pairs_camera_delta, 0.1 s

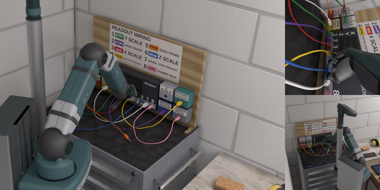R -17 26 2109, 55 55 63, -21 -64 74, 5, tips 15 26 125, 27 53 121, 5 40 64. Base. Camera 1118, 6 -87 -48

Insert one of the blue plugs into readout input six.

position x=+1 y=+1 z=+0 rotation rx=+0.0 ry=+0.2 rz=+0.1 grip=+12 thumb thumb_x=-1 thumb_y=-8 thumb_z=-1 index index_x=+1 index_y=+11 index_z=+4 middle middle_x=+0 middle_y=+0 middle_z=+1
